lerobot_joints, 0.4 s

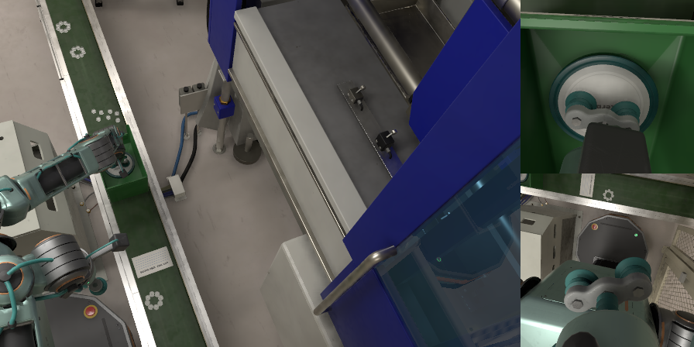R joints 165 18 88 104 77 -68 165, 278 -35 786, 10 14 -99, 42 -90 -8, 40. L joints 67 24 -31 53 -29 -6 74, 426 616 10, 4 17 -98, 98 -21 1, 0. Torso joints 514. Camera 355 -349 1723, 29 38 -88, 91 -39 13
{"right_j1.pos": 164.5, "right_j2.pos": 18.2, "right_j3.pos": 88.0, "right_j4.pos": 104.4, "right_j5.pos": 76.5, "right_j6.pos": -68.0, "right_j7.pos": 165.4, "right_grip.pos": 100, "left_j1.pos": 67.3, "left_j2.pos": 24.4, "left_j3.pos": -31.3, "left_j4.pos": 52.7, "left_j5.pos": -28.9, "left_j6.pos": -5.6, "left_j7.pos": 74.3, "left_grip.pos": 0, "t1.pos": 514.3}

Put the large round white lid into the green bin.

{"right_j1.pos": 164.6, "right_j2.pos": 18.3, "right_j3.pos": 88.0, "right_j4.pos": 104.4, "right_j5.pos": 76.6, "right_j6.pos": -68.1, "right_j7.pos": 165.3, "right_grip.pos": 100, "left_j1.pos": 69.0, "left_j2.pos": 23.9, "left_j3.pos": -32.1, "left_j4.pos": 55.6, "left_j5.pos": -28.9, "left_j6.pos": -4.3, "left_j7.pos": 73.4, "left_grip.pos": 100, "t1.pos": 514.2}
